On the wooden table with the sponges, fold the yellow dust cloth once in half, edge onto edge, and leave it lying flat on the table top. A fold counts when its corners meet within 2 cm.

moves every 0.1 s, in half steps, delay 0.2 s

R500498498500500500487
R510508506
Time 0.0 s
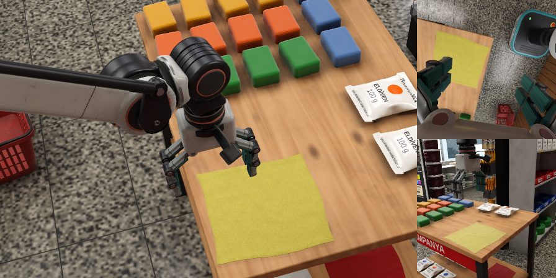C548 R483734434500600500403500475120e393613385

R529526518500502500469
R548542531
R559552538500502500474
R562554540
R562554540502502500474
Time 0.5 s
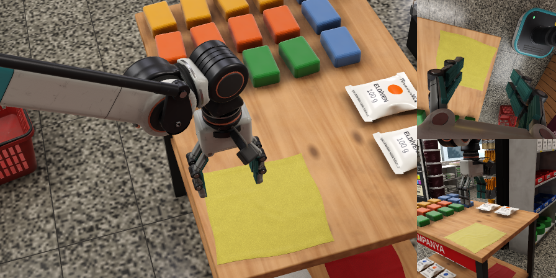C548 R491741439500600500403500476086e401617390

R562554540502504498500
R562556540502504498480
R564556539
R563554538500502500500
R561554538
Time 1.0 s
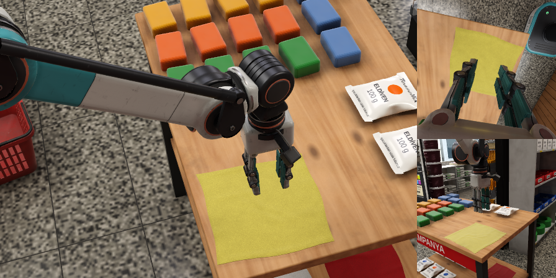C548 R510758451500600500402500479040e422631401

R562554540502502498500
R564554541502504498500
R564554539
R557550535
R545538527502502498500
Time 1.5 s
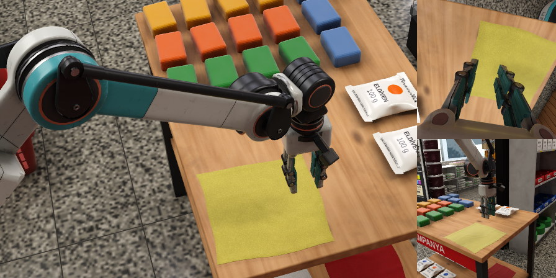C548 R528774463499600500402499481040e438650411

R526522517
R509506504
hold
hold
hold
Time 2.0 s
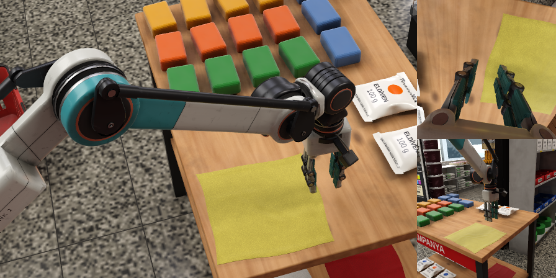C548 R537783468500600500402500482040e445664416

hold
hold
R497494497
R497492497
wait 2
R498500498500500500488
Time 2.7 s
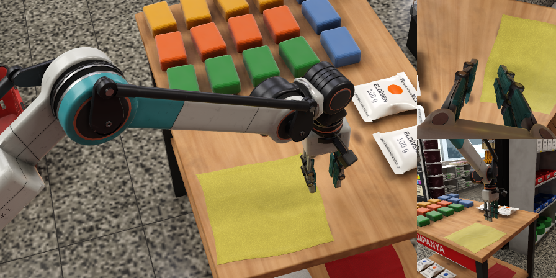C548 R536782468500600500402500482040e445664416

R491512504
R482526510
R485540507
R494544501
R500534498
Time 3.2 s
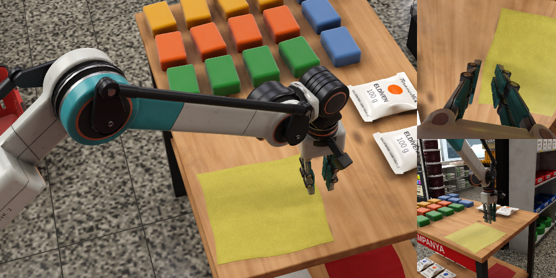C548 R535785469500600500402500482028e445665417

R499522496
R497514497
R498510498
R500504498
hold
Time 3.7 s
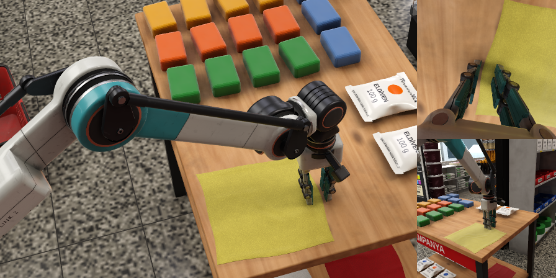C548 R534795470500600500402500482028e447670418

hold
R500502498500500500492
R500502498500500500484
hold
R500502498502500498482
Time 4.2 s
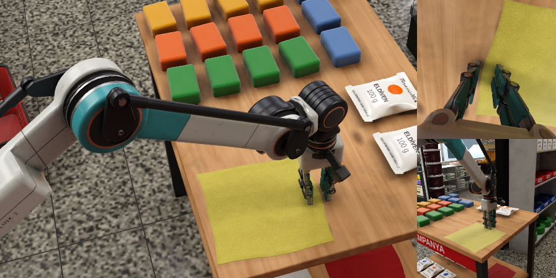C548 R534795470499600500402499482028e448671418

R500502500
hold
R500502498500500500495
hold
R498500498501500496500
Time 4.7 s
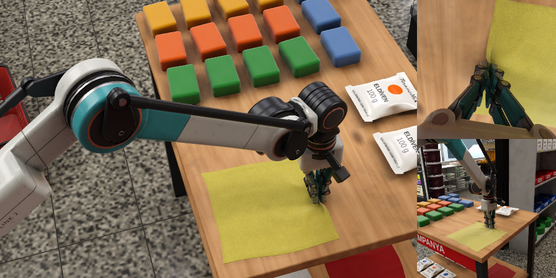C548 R534796470500600500402500482003e448671418

R495496497503500483500
R491490496506500470500
R485486495507500466500
R478482494507500464500
R474482493507500464500
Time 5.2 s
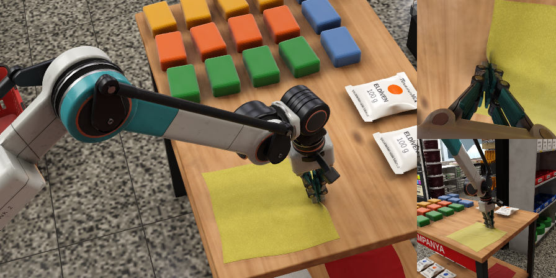C548 R533795470515599503403515482002e445665418

R468484493507500464500
R461486492507500466500
R459486492505500468500
R474490493504500481500
R491496496501500494500
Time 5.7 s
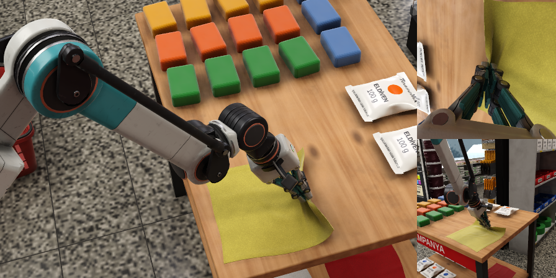C548 R524791468547588509414548484002e435653419

hold
hold
hold
R474492493504500489500
R451486490504500479500
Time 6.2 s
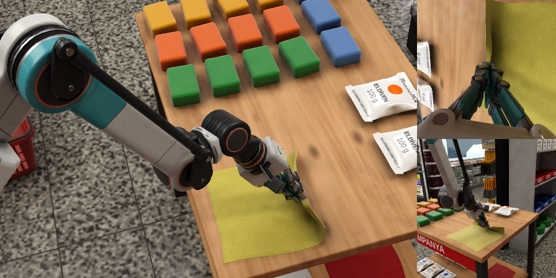C548 R522791468552585509417553485002e433651420

R440484488503500483500
R444486487
R446490487
R444492487
R442492488499500506500
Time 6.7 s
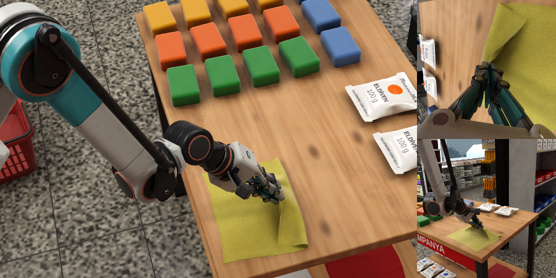C548 R511788465561578511423562486002e428648422

R442492488498500511500
R442494488497500517500
R442498488497500523500
R444508487495500526500
R446518487495500526500
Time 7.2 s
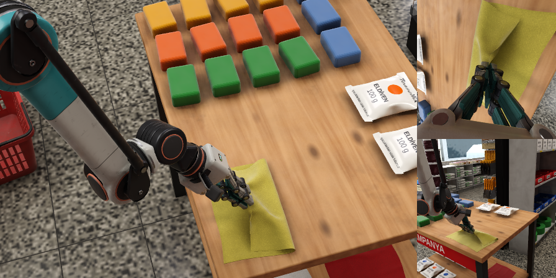C548 R493787462553584510417554485002e422642421

R453524490495500524500
R461524492496500521500
R474518493497500515500
R482510494498500509500
hold
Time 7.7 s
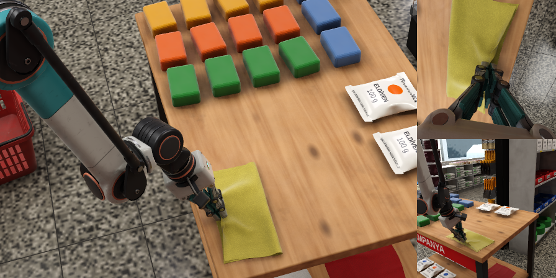C548 R480793460534594506408535483002e421641421

hold
hold
R498494498502500500514
R495490497502500500524
R495488497500500500500
R493486497500500500512
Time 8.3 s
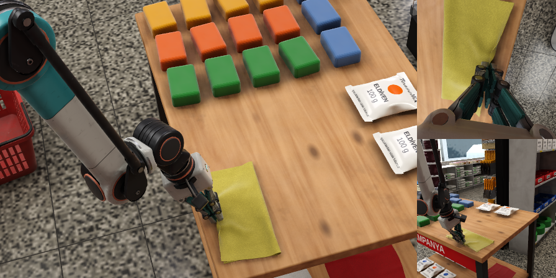C548 R479794460532595506407533483002e421641421

R489478496499500504500
R487468495498500509523
R488450490499500513500
R490434484498500519540
R501424475495500524534
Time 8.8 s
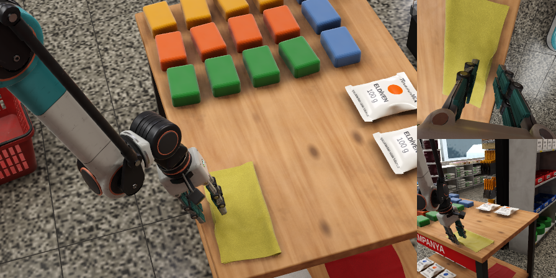C548 R477789459529596505406529483044e418637418

R512422471496500528540
R521426467496500528534
R529430465497500523500
R530434469497500515500
R525440474499500504500
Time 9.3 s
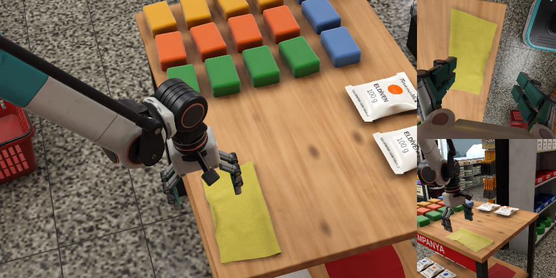C548 R478769453506600501402506482116e411626405

R513464485
R503488493
R502498498
hold
hold
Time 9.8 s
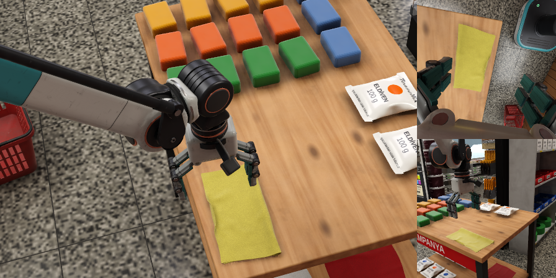C548 R483757448500600500402500482120e409622398

hold
hold
hold
hold
hold
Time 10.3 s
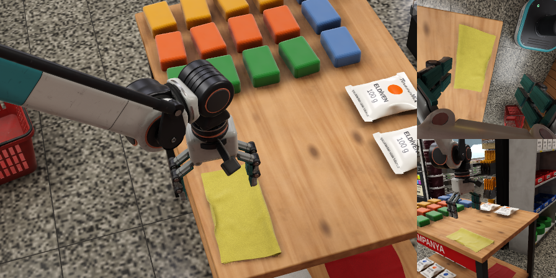C548 R484757448500600500402500482120e409622398

hold
hold
hold
hold
hold
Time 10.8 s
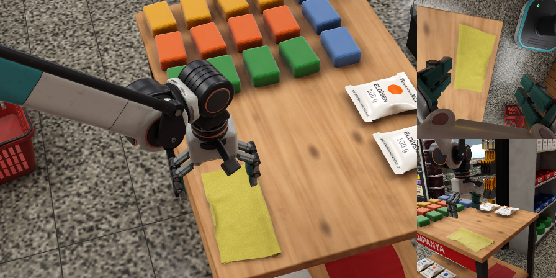C548 R484757448500600500402500482120e409622398

done
